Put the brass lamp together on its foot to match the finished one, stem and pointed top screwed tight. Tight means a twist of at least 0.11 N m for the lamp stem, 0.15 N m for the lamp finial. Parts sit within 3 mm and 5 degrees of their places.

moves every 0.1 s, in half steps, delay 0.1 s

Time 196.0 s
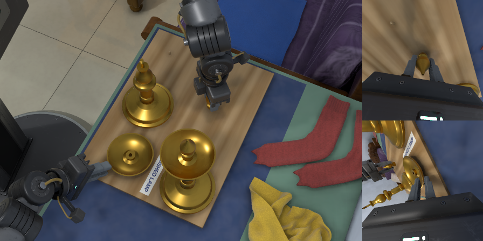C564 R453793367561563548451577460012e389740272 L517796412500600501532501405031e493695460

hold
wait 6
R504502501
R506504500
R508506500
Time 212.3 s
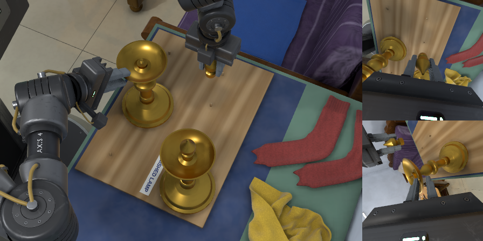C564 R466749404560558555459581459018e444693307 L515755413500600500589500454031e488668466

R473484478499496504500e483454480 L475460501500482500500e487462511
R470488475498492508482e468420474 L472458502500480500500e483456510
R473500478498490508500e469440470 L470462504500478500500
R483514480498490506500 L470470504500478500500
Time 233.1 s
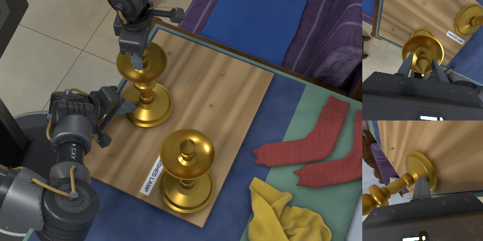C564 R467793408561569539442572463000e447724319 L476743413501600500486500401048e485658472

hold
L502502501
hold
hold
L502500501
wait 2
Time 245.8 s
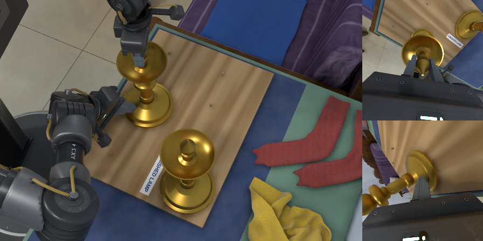C564 R467793408561569539442572463000e447724319 L476743413501600500488500401031e487665472

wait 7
L502500501500514500500
L502500501500546500500
L502500501502574501500
L502500501502586501500
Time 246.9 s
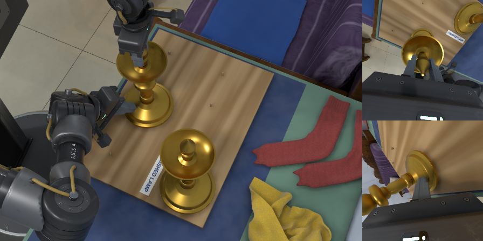C564 R467793408561569539442572463000e447724319 L476743413501600500470500405031e487665472

L502500501500588500500
L502500501500588500500
L502500499500588500500
L502500499500588500500
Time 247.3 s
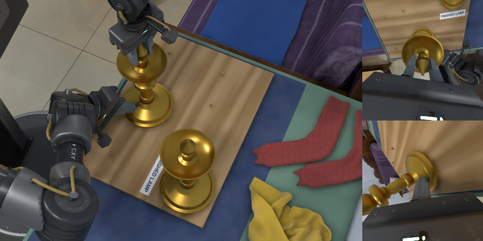C564 R467793408561569539442572463000e447724319 L476743413500600500422500438031e487664473

L502500499500588500500
L502500501500588500500
L500500500500588500500
L500500500500588500500
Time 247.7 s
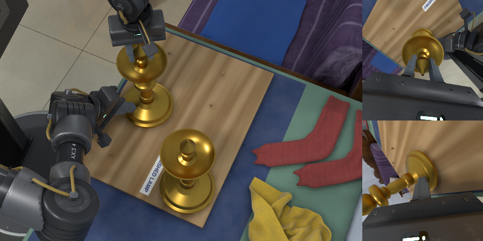C564 R467793408561569539442572463000e447724319 L476743414500600500400500493031e487663473

L501500498500588500500
L502500499500588500500
L501500498500588500500
L500500500500588500500
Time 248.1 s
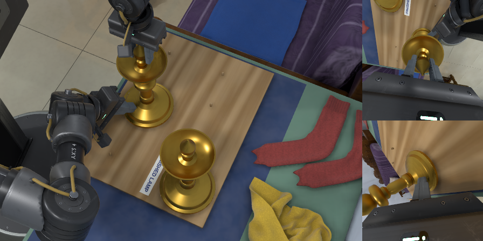C564 R467793408561569539442572462000e447724319 L476743414500600500414500550031e487663473

L502500501500590500500
L502500501500588500500
L500500500500588500500
L500500500500588500500
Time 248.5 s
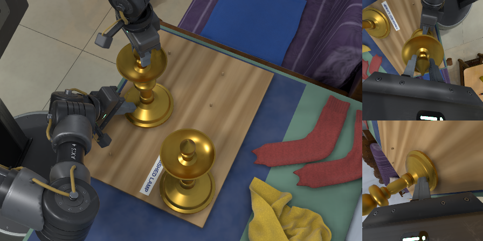C564 R467793408561569539442572463000e447724319 L476743414500600500464500593031e486662473

L501500498500588500500
L500500500500574500500
L500500500500542500500
hold
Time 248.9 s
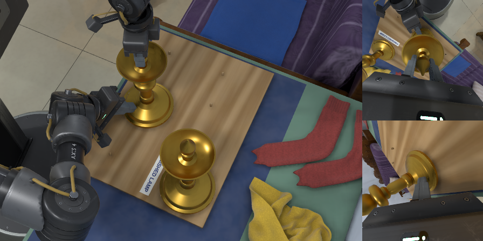C564 R467793408561569539442572463000e447724319 L476743414500600500511500599031e486661472

L500500500500502500500
hold
L500500500500500500517
hold
hold
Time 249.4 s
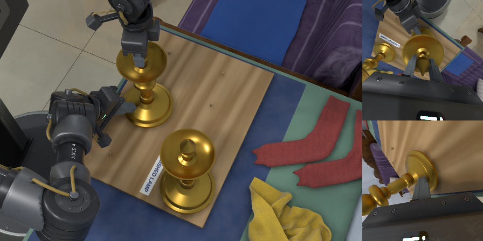C564 R467793408561569539442572463000e447724319 L476743414500600500512500599042e486661472

hold
hold
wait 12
L502500501500488500500
L502500501500464500500
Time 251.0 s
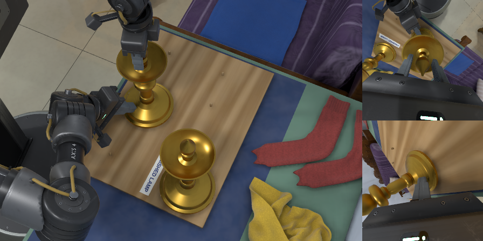C564 R467793408561569539442572463000e447724319 L476743414500600500511500599048e486661472

L502502499500442500500
L502502499500434500500
L502500501500432500500
L502500501500432500500
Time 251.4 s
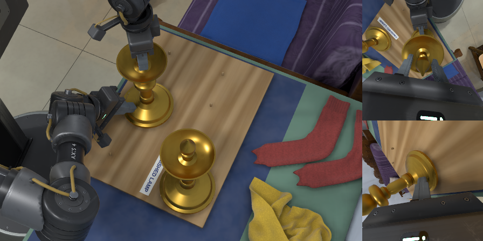C564 R467793408561569539442572463000e447724319 L476743414500600500468500595048e487662472

L502500501500432500500
L502502501500432500500
L500500500500432500500
L500500500500432500500
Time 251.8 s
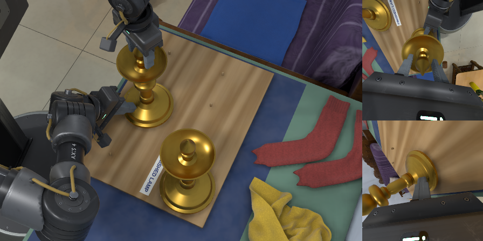C564 R467793408561569539442572463000e447724319 L476743414500600500429500570048e487664472

L502500499500432500500
L502502499500432500500
L502502499500432500500
L502500501500432500500
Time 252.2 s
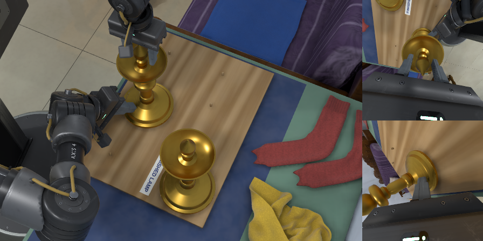C564 R467793408561569539442572463000e447724319 L476743414500600500407500536048e488665472

L502500501500432500500
L500500500500432500500
L500502500500432500500
L500502500500432500500
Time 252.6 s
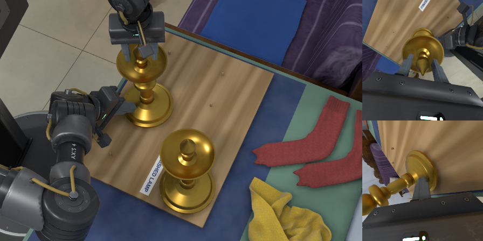C564 R467793408561569539442572462000e447724319 L476743414500600500400500491048e488666472

L500500500500432500500
L502500499500432500500
L502500499500432500500
L502502499500432500500
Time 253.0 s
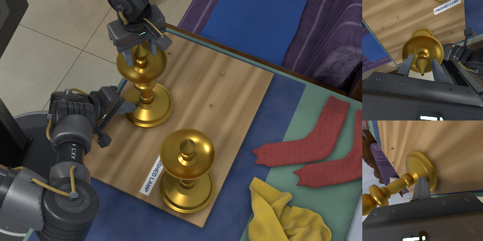C564 R467793408561569539442572463000e447724319 L476743413500600500418500442048e489668472

L500500500500432500500
L500500500500432500500
L502500501500432500500
L502502501500432500500
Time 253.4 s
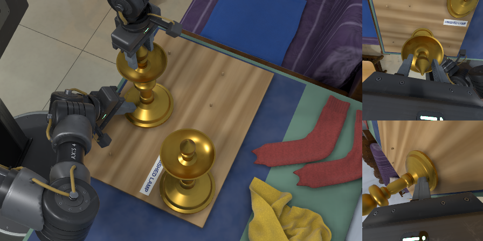C564 R467793408561569539442572463000e447724319 L476743413500600500448500415048e489668472

L502502501500432500500
L502502501500444500500
L502500501500468500500
hold
